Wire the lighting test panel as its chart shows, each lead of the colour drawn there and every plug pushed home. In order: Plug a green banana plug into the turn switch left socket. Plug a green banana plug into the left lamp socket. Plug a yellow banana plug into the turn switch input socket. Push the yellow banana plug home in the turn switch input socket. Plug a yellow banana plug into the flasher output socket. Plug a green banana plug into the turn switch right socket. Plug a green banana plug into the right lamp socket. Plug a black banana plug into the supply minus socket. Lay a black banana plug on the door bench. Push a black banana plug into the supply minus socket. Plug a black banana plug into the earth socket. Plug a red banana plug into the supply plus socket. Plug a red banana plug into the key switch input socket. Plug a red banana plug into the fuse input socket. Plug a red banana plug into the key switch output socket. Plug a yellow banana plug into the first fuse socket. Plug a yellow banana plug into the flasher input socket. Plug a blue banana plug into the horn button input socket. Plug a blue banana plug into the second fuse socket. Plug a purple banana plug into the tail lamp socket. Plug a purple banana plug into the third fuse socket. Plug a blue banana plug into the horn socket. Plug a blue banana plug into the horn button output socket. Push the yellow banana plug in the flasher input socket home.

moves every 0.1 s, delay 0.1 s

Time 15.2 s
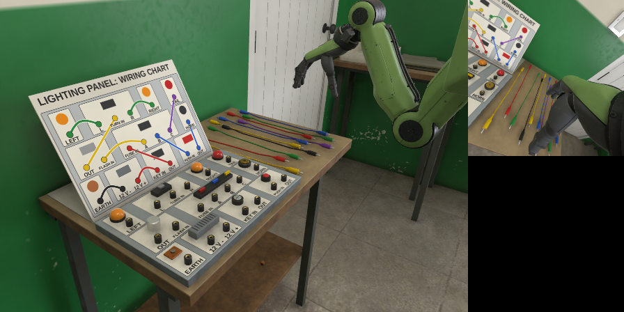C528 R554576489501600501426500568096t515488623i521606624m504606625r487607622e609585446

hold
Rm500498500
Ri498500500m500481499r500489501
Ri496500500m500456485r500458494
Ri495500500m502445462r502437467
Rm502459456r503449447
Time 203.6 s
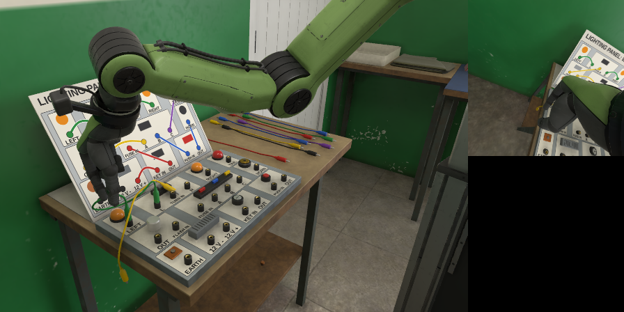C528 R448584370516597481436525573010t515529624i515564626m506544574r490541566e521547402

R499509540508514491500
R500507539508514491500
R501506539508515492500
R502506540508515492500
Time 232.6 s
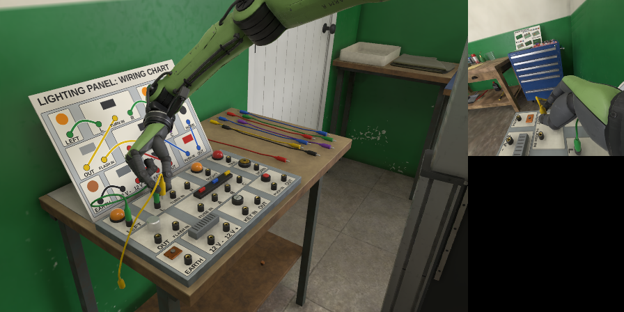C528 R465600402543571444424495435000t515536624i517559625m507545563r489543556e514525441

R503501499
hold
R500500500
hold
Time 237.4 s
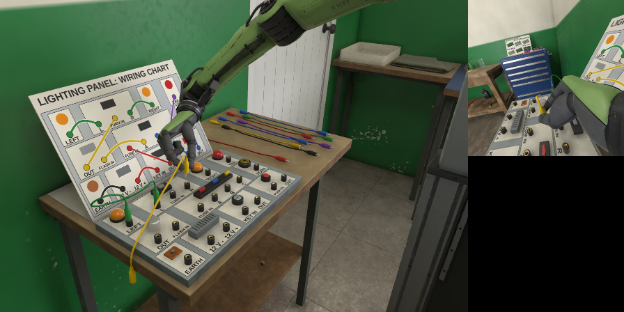C528 R473601427532569436417489446000t516537624i516559625m507545563r489543556e527528457

hold
hold
hold
R500500501
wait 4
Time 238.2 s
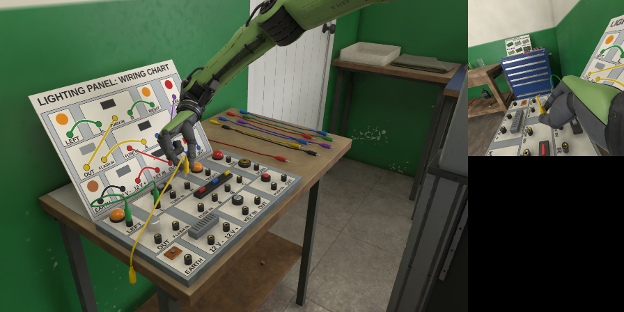C528 R473601427532570436416489446000t516537624i516559625m507545563r489543556e527528457

hold
hold
hold
hold
hold
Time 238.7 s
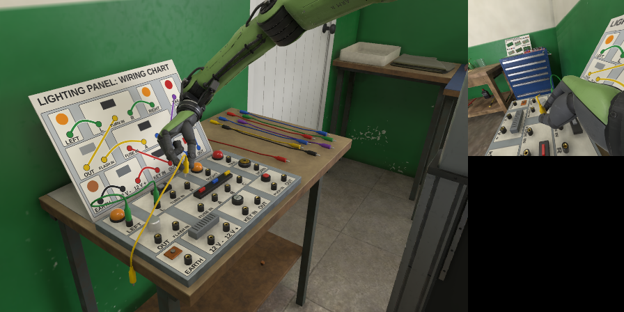C528 R473601427532570436416489446000t516537624i516559625m507545563r489543556e527528457

hold
hold
hold
hold
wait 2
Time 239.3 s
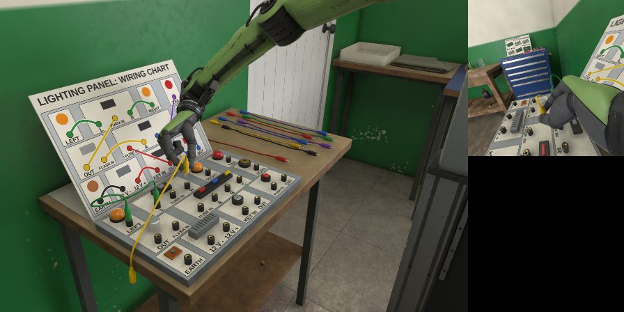C528 R473601427532570436416489446000t516537624i516559625m507545563r489543556e527528457

hold
R499498497499500500500
R497496494499500499500
R494494489498500498500
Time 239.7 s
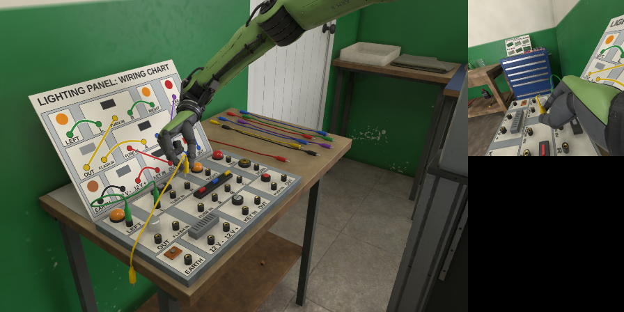C528 R473601426532569436416489446000t516537624i516559625m507545563r489543556e527528457

R492492485497500498500
R490490480497500497500
R489489478497501497500
R487488476497501497500
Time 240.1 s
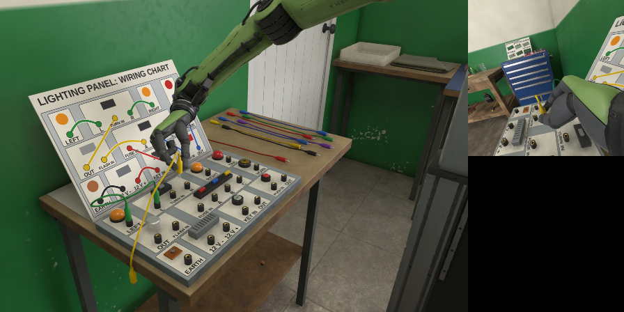C528 R470597420535566433416490447000t516537624i516559625m507545563r489543556e525526456

R486487475497501497500
R486487473498501498500
R486488472498501499500
R486490471499502499500
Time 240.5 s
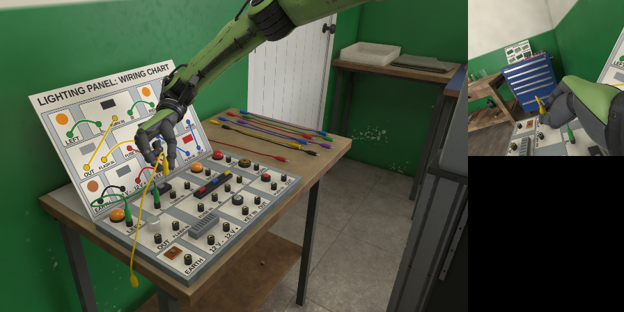C528 R464592410537561430415492448000t516537624i516559625m507545563r489543556e521524454

R487492471500502500500
R487493471500503501500
R488495471500504501500
R488497472500506501500
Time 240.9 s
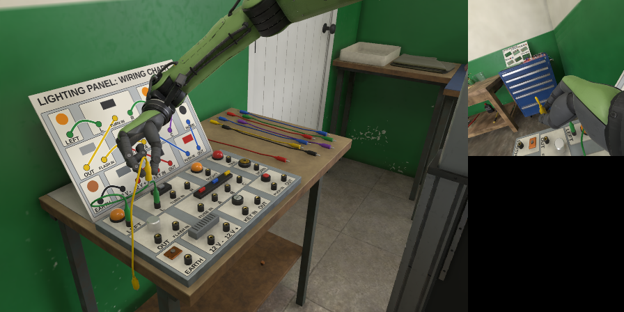C528 R458588397535561429414491451000t516537624i516559625m507545563r489543556e518522452

R488500473500507502500
R489500474500508501500
R490500476499509501500
R492500479499508501500
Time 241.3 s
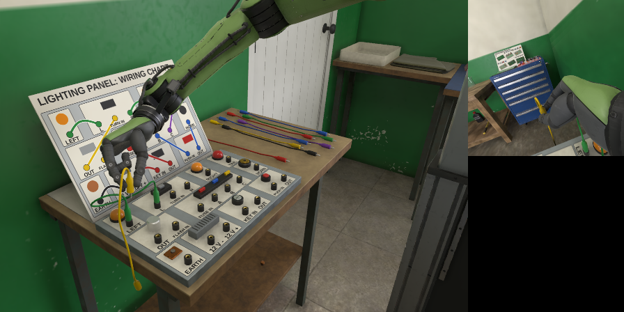C528 R452587385527561426409490459000t515537624i516559625m507545563r489543556e518523451

R494501482499507500500
R495500486499506500500
R496500490499504500500
R498500494500503500500
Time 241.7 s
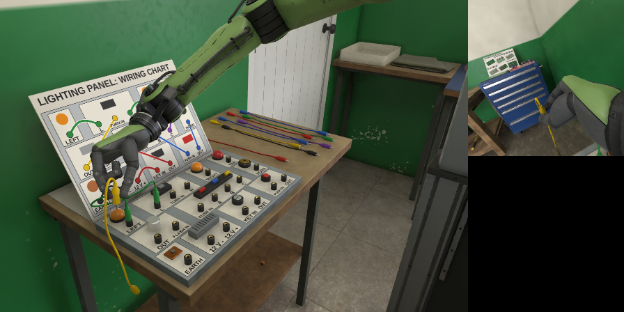C528 R449587378519560422406489469000t515537624i516559625m507545563r489543556e518526450

R499500497
hold
hold
hold
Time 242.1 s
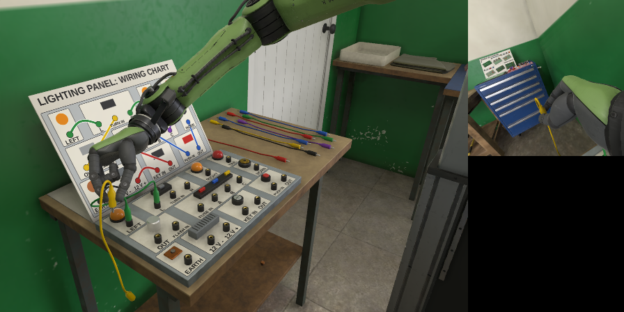C528 R448587376517560422405489472000t515537624i516559625m507545563r489543556e519526450

hold
hold
hold
hold
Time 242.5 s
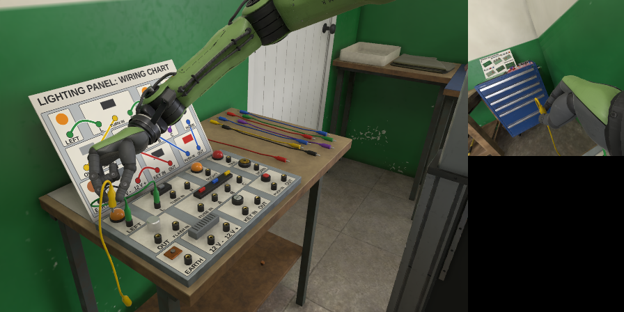C528 R448587376517560422405489471000t515537624i516559625m507545563r489543556e519526450

hold
hold
hold
hold
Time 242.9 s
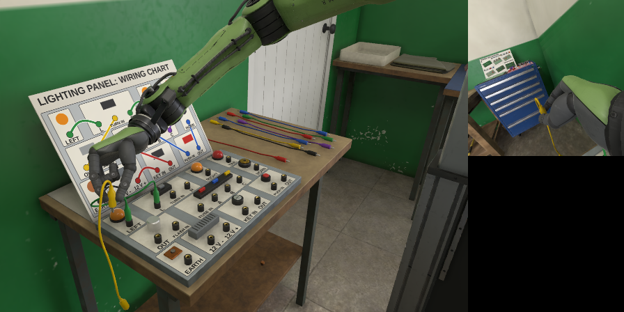C528 R448587376517560422405489471000t515537624i516559625m507545563r489543556e519526450

hold
hold
hold
hold
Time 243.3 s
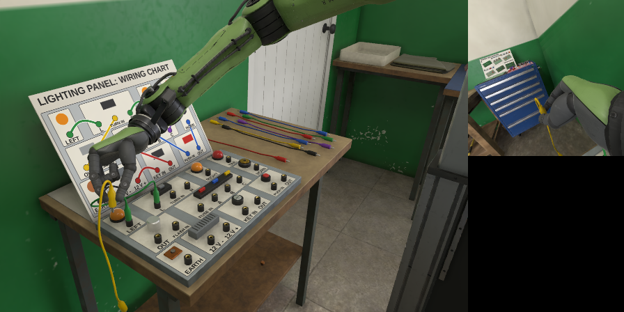C528 R448587376517560422405489471000t515537624i516559625m507545563r489543556e519526450

hold
hold
hold
hold
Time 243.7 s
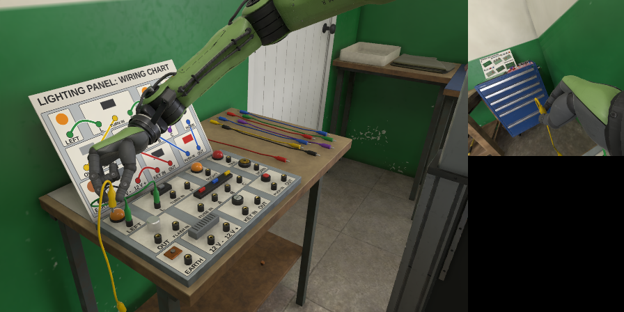C528 R448587376517560422405489471000t515537624i516559625m507545563r489543556e519526450

hold
hold
hold
hold
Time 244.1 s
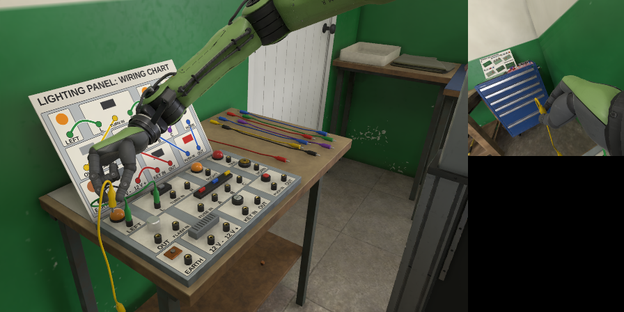C528 R448587376517560422405489471000t515537624i516559625m507545563r489543556e519526450

hold
hold
hold
hold
hold
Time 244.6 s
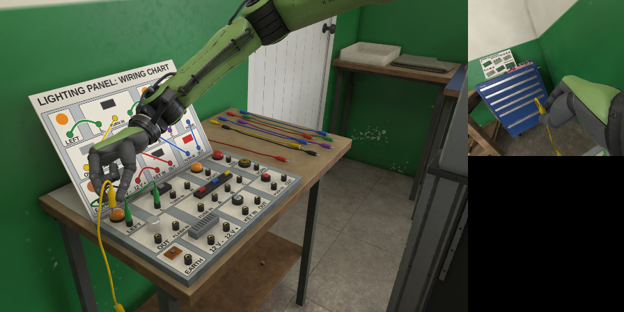C528 R448587376517560422405489471000t515537624i516559625m507545563r489543556e519526450

hold
R500498500500499500500
R499494501500498500500
R499489502501496500500
R499485502502494499500
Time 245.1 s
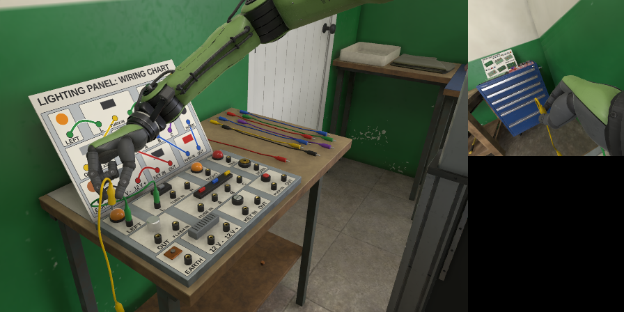C528 R448586376518560422405489469000t515537624i516559625m507545563r489543556e518525450

R499478501502491499500
R498472501502489498500
R498468499503488498500
R500468498503488497500
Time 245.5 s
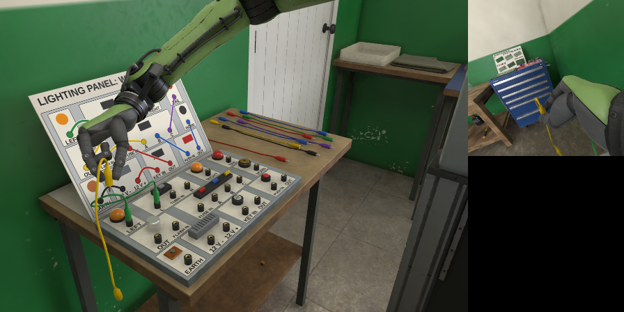C528 R448576377530562428410492456000t515537624i516559625m507545563r489543556e513516449

R500467498502488497500
R500466499501488498500
R500466498501488499500
R500466498501489499500
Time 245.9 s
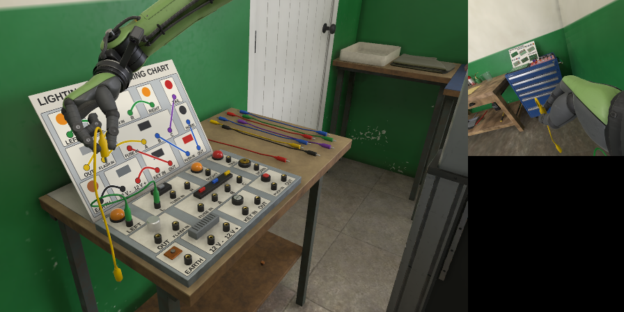C528 R448562376544563436419497441000t515537624i516559625m507545563r489543556e507503445

R503467498500489499500
R506469498499488500500
R510474498499487500500
R513479498500487500500
